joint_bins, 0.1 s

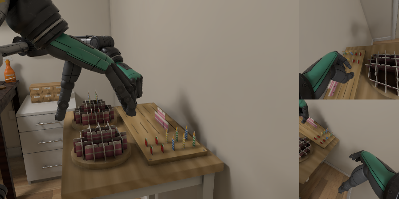R joints 67 64 -19 133 72 -107 49, 432 -244 214, 0 0 -100, 100 0 0, 96, tips 15 -12 123, 21 106 124, 4 106 125, -13 107 122, -28 104 102. L joints 114 49 -97 101 100 -49 4, 563 75 118, -1 -10 -100, -66 75 -7, 4, tips 15 -33 125, 15 -60 126, 7 -44 74, -10 -40 66, -22 -39 60. Torso joints 181. Base. Camera 399 -671 355, 29 92 -28, 95 -30 -1

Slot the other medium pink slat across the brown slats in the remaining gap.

128 128 128 128 128 128 128 255 128 128 128 128 128 128 128 128 128 128 128 128 128 128 128 130 125 124 123 113 127 152 11 128 128 128 128 128 128 128 128 128 128 128 128 128 128 128 128 128 128 128
